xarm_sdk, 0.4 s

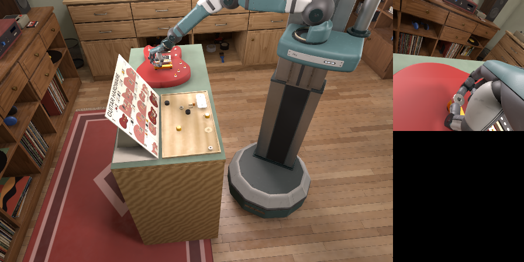R 140 -750 924, 21 -6 -98, -20 -98 2, 6, tips 18 31 106, 18 60 108, 6 45 65. Base. Camera 1167 74 1728, -61 -34 -72, -46 89 -2
arm.set_servo_cartesian([140.4, -750.4, 924.3, 178.8, -12.6, -11.3])
arm.set_gripper_position(55)
arm.move_thumb(17.9, 31.4, 106.4)
arm.move_index(18.1, 60.2, 107.7)
arm.move_middle(6.5, 44.9, 64.8)
base.move(0.0, 0.0, 0.0)

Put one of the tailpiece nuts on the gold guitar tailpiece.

arm.set_servo_cartesian([139.9, -751.4, 923.2, 178.9, -12.5, -11.4])
arm.set_gripper_position(105)
arm.move_thumb(17.7, 26.8, 106.4)
arm.move_index(18.1, 63.2, 107.7)
arm.move_middle(6.5, 44.9, 64.7)
base.move(-0.3, 0.0, 0.0)
